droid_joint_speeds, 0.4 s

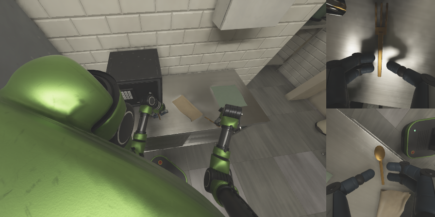R joints -19 15 100 -13 -78 -160, 585 -77 953, -2 0 -100, -100 4 2, 22, tips 0 -20 130, 12 19 131, -12 19 130. L joints 27 -15 124 34 -91 120, 378 305 901, -2 2 -100, 77 -63 -3, 21, tips 0 20 129, 12 -19 131, -12 -19 130. Torso joints 680. Camera 86 41 1670, 41 31 -86, 61 -80 0

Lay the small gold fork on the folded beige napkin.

[0.00, 0.00, 0.00, 0.00, 0.00, 0.00, 0.82, 0.000, 0.000, 0.000, 0.000, 0.000, 0.000, 0.000, 0.000, 0.000, 0.00, 0.00, -0.01, 0.00, 0.00, 0.00, 0.93, 0.000, -0.018, -0.002, 0.000, 0.020, -0.001, 0.000, 0.019, 0.000, 0.000]
